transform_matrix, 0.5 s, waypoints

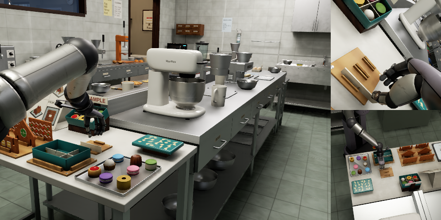R 639 -233 73, 0 0 -100, 87 -49 0, 22, tips 13 22 105, 18 57 105, 3 56 105, -10 57 102. Base. Camera -407 -485 441, 97 -2 -25, -1 -100 4
matrix: 0.489 0.872 0.001 0.639 0.872 -0.489 -0.002 -0.233 -0.001 0.001 -1.000 0.073; gripper: 0.022; thumb: 0.013 0.022 0.105; index: 0.018 0.057 0.105; middle: 0.003 0.056 0.105; ring: -0.010 0.057 0.102
base: 0.000 0.000 0.000

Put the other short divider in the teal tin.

matrix: 0.482 0.876 -0.001 0.639 0.876 -0.482 -0.001 -0.236 -0.001 0.000 -1.000 0.021; middle: 0.003 0.057 0.105
